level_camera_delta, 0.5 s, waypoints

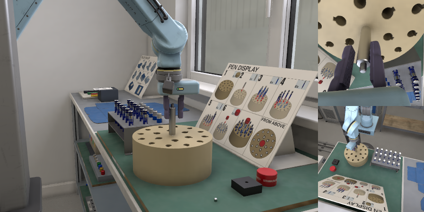R 26 182 785, 0 100 0, -99 0 -17, 25. Camera 350, 0 20 98, 100 0 0

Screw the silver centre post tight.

R500500500500500500490
